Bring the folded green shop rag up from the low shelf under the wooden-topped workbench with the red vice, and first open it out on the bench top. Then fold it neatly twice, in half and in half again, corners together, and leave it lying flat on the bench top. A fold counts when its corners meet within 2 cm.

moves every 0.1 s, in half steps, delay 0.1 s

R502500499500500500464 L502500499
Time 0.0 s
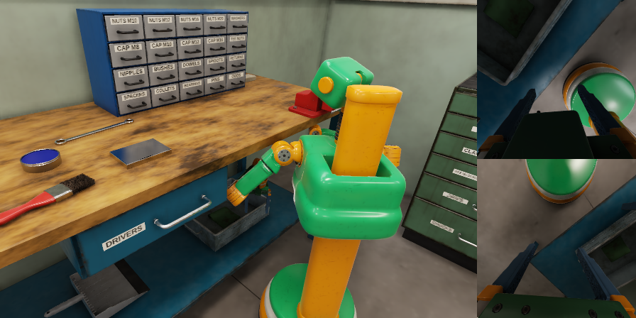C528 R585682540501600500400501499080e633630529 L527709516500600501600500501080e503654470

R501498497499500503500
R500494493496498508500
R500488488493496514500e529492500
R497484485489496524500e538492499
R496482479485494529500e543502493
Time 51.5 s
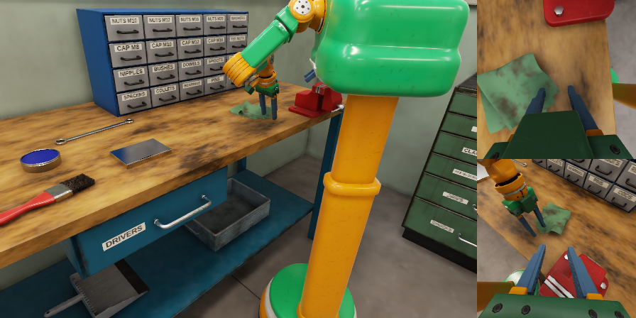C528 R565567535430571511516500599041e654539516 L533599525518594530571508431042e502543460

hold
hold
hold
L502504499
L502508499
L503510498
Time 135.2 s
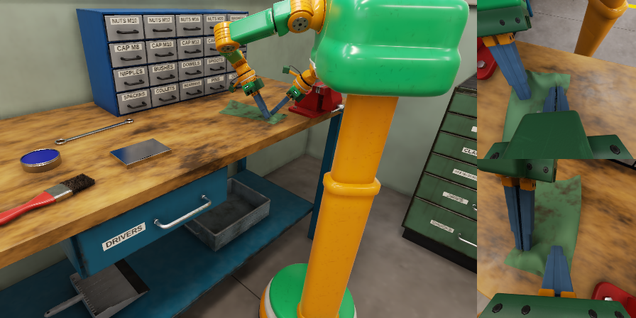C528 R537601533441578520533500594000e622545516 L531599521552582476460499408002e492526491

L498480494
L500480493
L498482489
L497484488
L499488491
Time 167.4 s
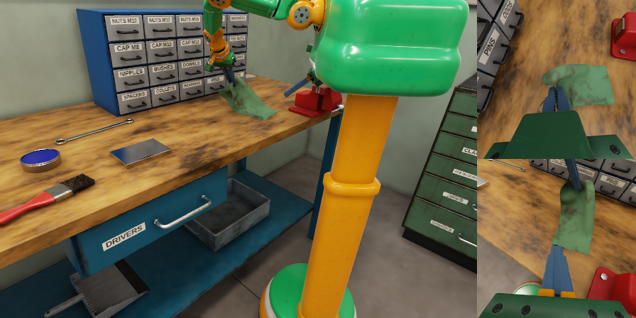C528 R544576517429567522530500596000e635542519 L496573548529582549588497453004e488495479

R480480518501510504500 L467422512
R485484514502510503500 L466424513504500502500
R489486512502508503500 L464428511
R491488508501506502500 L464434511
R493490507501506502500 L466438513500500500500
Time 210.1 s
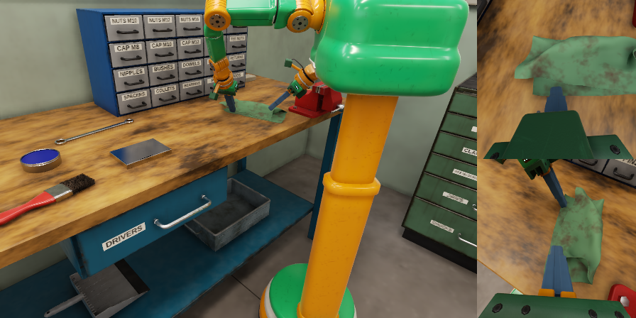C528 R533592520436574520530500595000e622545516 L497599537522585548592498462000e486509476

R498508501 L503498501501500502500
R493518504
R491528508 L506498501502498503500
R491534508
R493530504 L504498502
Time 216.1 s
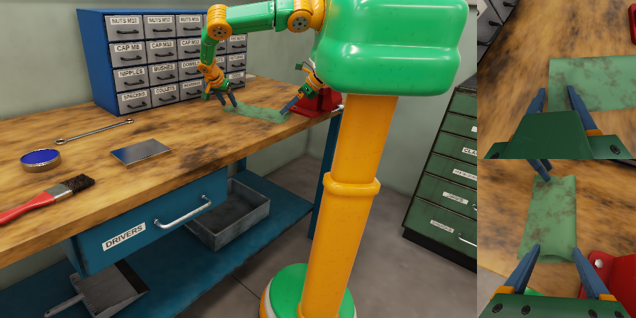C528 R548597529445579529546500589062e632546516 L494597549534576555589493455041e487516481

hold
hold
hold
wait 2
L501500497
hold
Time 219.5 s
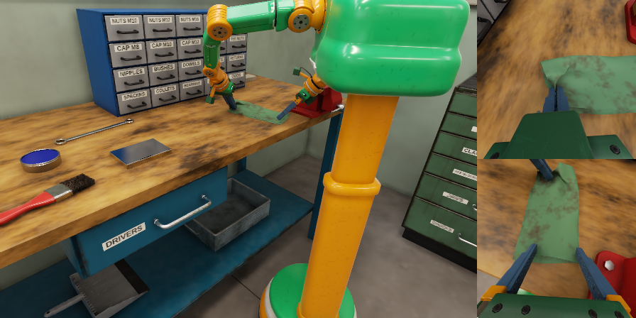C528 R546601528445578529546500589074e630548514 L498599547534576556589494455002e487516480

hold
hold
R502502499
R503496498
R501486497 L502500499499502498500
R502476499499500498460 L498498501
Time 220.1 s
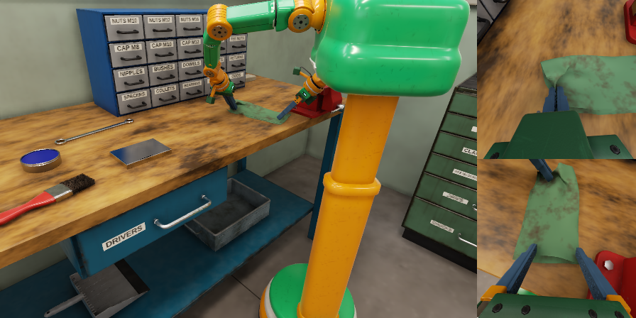C528 R546600528445579528546500589074e630548514 L499599546534576555589493454002e487516480

R500470500499500498460 L489494505
R498468501500500500460 L482490509
R493470504501500502460 L474488512499500498500
R490474507501500502468 L468490516
R489480509502500503500 L465494520
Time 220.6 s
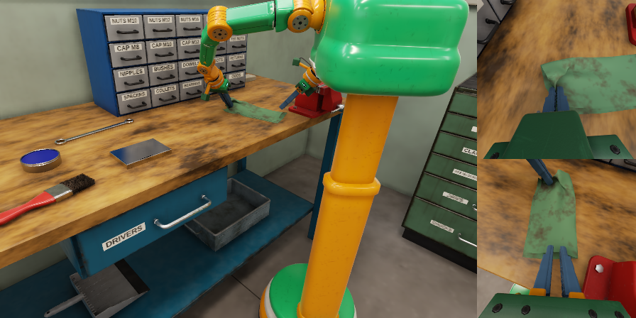C528 R545592529445579528546500589001e629545516 L494597549536576554588491453002e487517481

R488482510 L465496520499498498500
R488482510502500503500 L466496518e513536523
R489484509 L468496516e515538526
R492488505 L475498509500498500500e513530527
R495492503501500502500 L487498506500500500500e513522523
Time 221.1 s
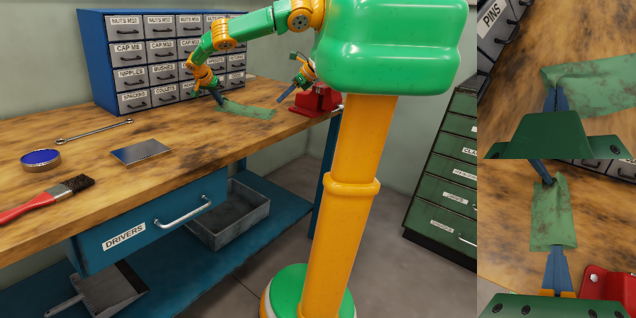C528 R541588532444578529546500589000e626543518 L484596554537576554588490454002e490524487

L496498501
hold
L503498498
hold
R501500497
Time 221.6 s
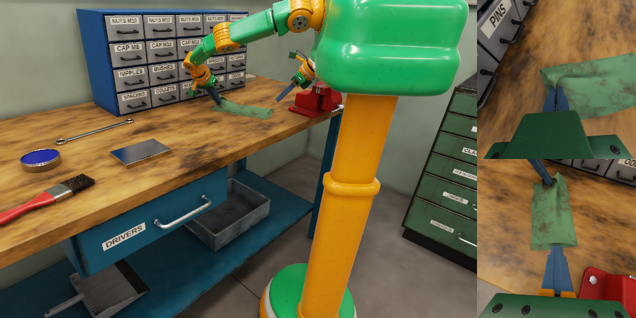C528 R541587533444577529546500589000e625543518 L482596555537576553588490454002e492527490

R493504497501496502500 L504500495500498500500
R484510494501492502500 L506500491498496501500
R472518487502488503500 L508500490499492503500
R461524480502484503500 L510500486501490504500
R458528480501482504500 L513500484501490504500
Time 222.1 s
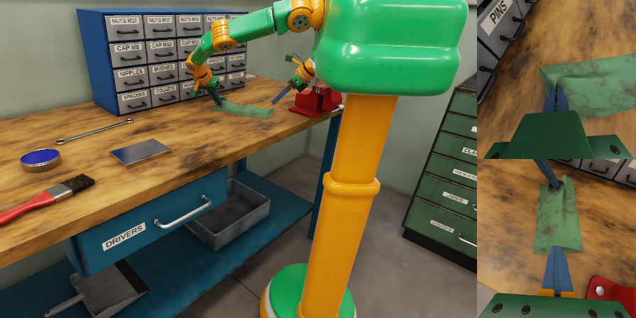C528 R536590531441576526540499592000e623543517 L483596554533577555590491458002e490525487

R460530483501482504500 L513502484499492506500
R471528488501488504500 L513504487499492506500
R481524493499492503500 L513506487501494504500
R491520494501496502500 L510504489499496503500
R497514495 L507502493499498503500
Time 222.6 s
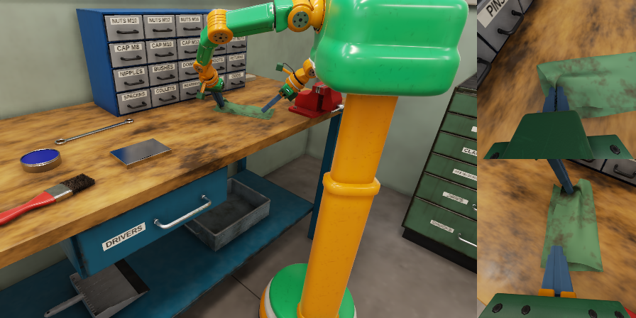C528 R527598529436574519529500596000e616544514 L486598551525579557593495465002e488519481

hold
hold
hold
hold
R503500498500498500500 L505500497499498496518
L506498494496498491528
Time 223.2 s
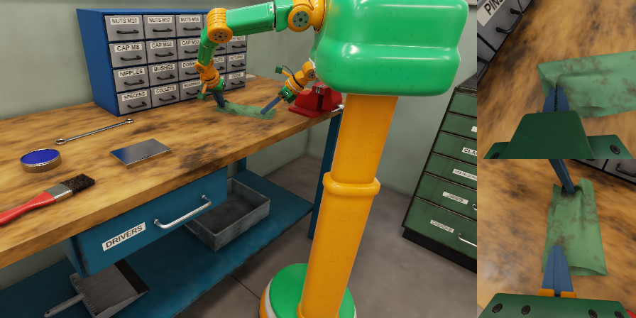C528 R526599528436574519529500596000e615544513 L486598551524579556594496465002e487518481

R507502496 L507498493495500484500
R508504495 L510496493493500483500
R507504496 L508496495495500484500
L507498496495500489500
L505498497498500494500
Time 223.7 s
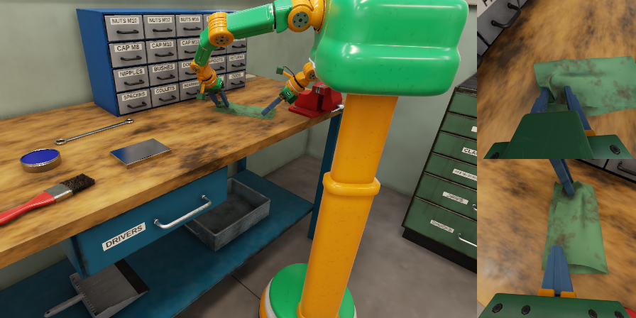C528 R527600528436574519528500596000e616545513 L487598550534578553592482466030e488521482

hold
L502498496500500500500
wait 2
R503500498
R503502498 L503502498
R503504498 L503504498
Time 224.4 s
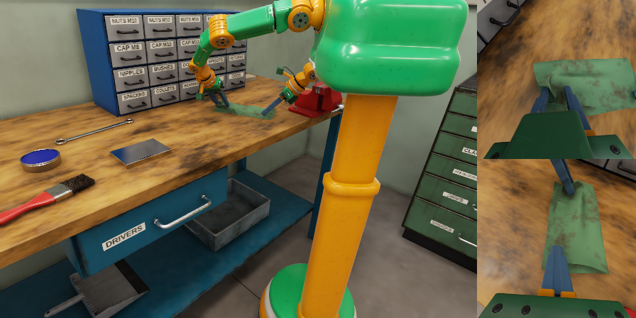C528 R527600528436574519528500596000e616545513 L487597549537577552592479466030e489522483

R502506496 L502506496
R501506497
R500504500499500498500 L503504498
R502504499 L503502498
R505504497
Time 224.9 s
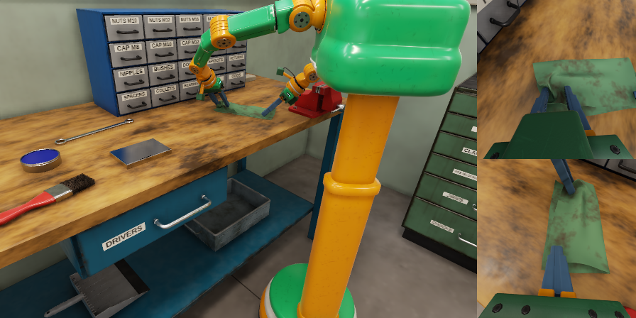C528 R527601528436574519528500596000e615545513 L487598549536577553592480466030e489522483

R511502495
R514502493 L503502498
R514504493
R513502494 L503500498
R513502494
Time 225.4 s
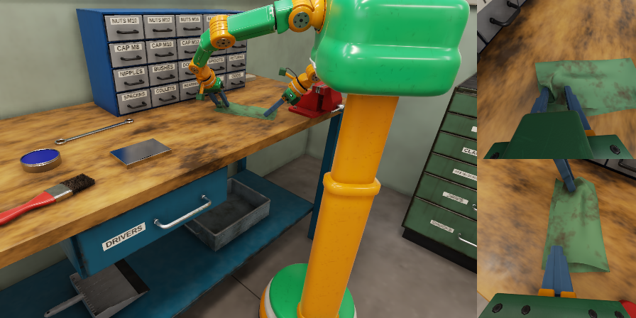C528 R530601526436574519528500596000e618546513 L487598549536577553592480466030e489522483

R514502493
R514502493
R510502493
hold
hold
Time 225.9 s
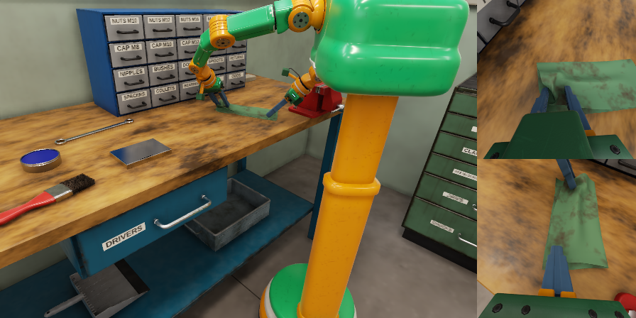C528 R532601525436574518528500596000e621547513 L488598549537577552592479466030e489522483

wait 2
L501498497
L499494498
L497486499499500503500
L497476499500500507500
L499470498500500512500
L501466494501502516500
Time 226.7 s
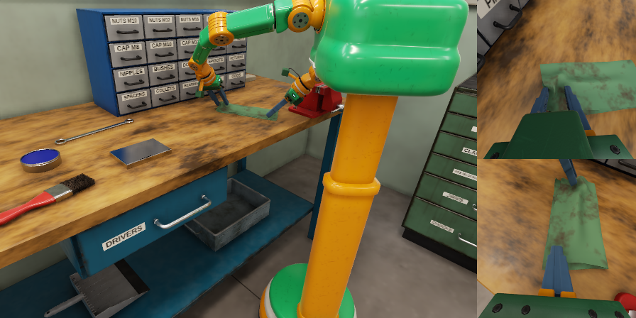C528 R532601525436574518528500596000e621547513 L487595550535578552592481466030e488519482

L508462490502502518500
L513462487502502521500
L513468487502500518500
L512478490502500511500
L508490495501502504500
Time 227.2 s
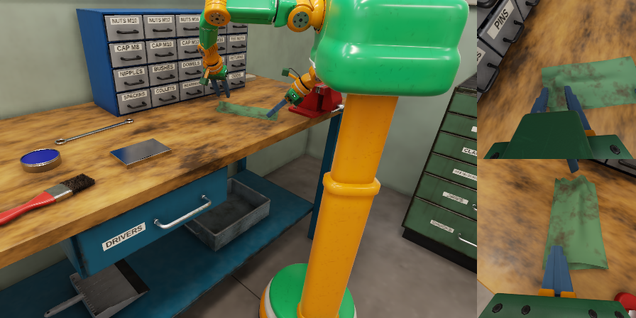C528 R532601525436574518528500596000e621547513 L488586547521583552594498466030e486505477

L504496499
hold
hold
L502506492500500500470
L500516486
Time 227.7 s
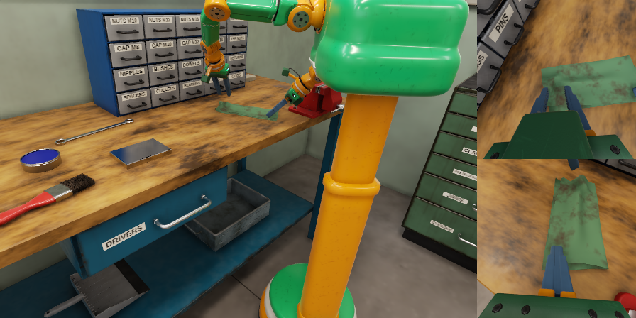C528 R532601525436574518528500596000e621547513 L489585546519583552594500465030e486503476

L497526478498500501500
L494534473
L494536473
L496534479498500501500
L498530487
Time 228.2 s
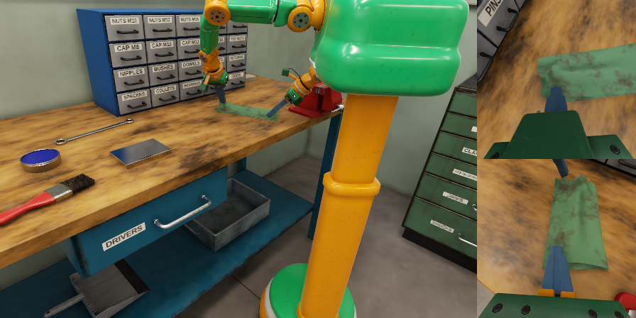C528 R532601525436574518528500596000e621547513 L487592541519583552594500465000e486506476

L499526491
L500518493
L501510494
hold
L501502497
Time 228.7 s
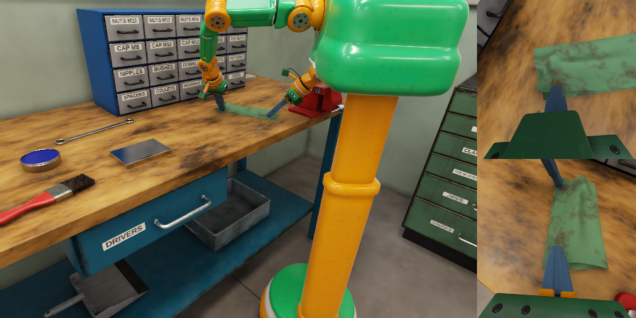C528 R532601525436574518528500596000e621547513 L487598540519584551594500465000e486510477

hold
hold
hold
L503502498
L503504498
L502506499
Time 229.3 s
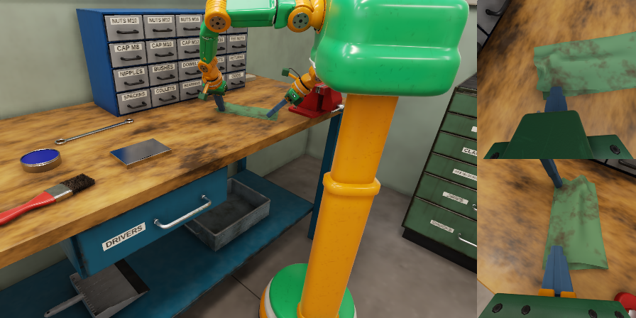C528 R532601525436574518528500596000e621547513 L487599539519584551594500465000e486510477

hold
hold
hold
R504502499 L502502499
R509502496
R511502495
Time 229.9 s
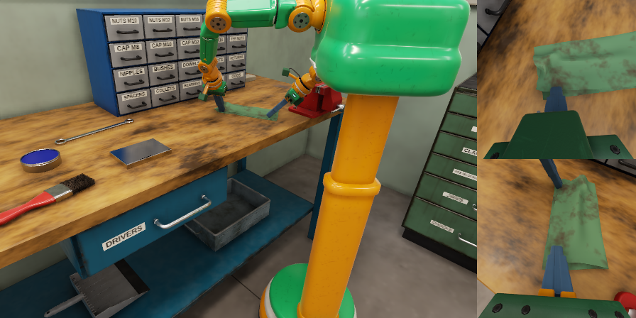C528 R532601525436574518528500596000e621547513 L487599539519584551594500465000e486511478

R513502494 L503500498
R514502496
R514502496
R513502494 L502502499
R513502494
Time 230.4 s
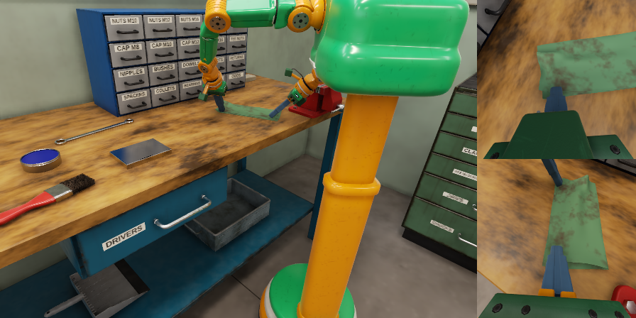C528 R535601524436574518528500596000e624548513 L487599539519584551594500465000e486510477

hold
hold
hold
hold
L501496497
L501490497
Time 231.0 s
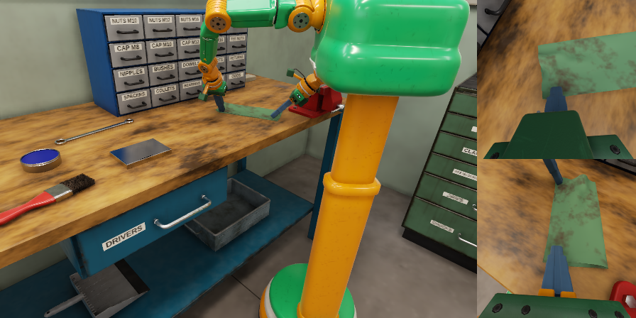C528 R536601523436574518528500596000e625548513 L487599539519584551594500465000e486511478

L502476499
L502462506501500497540
L504456524501498494540
L505458540502496492540
L503468541503494493530
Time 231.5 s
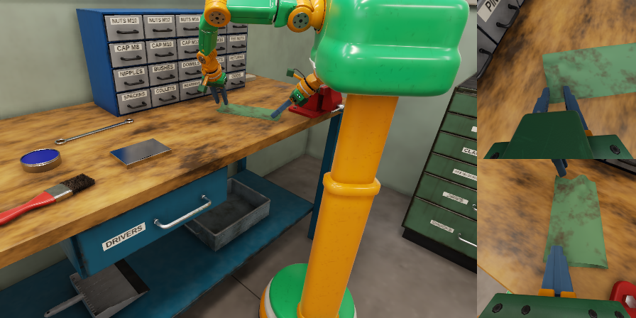C528 R536601523436574518528500596000e625548513 L486591542521583551594498466036e486506476

L503478534504496495500
L505488518502498496500
L504496507
hold
hold
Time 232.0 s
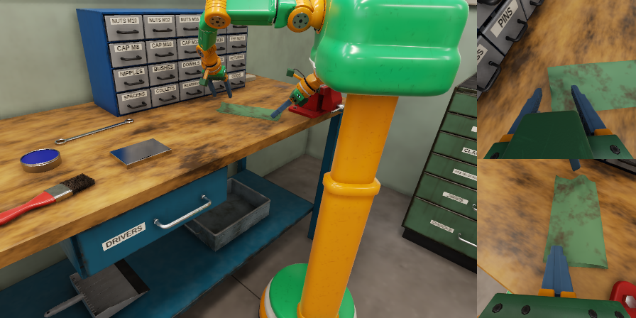C528 R536601523436574518528500596000e625548513 L487587548522582553595494468056e486508478

hold
hold
L509502503501500502494
L518508512
L531514525502500503500
L538520532502500506500
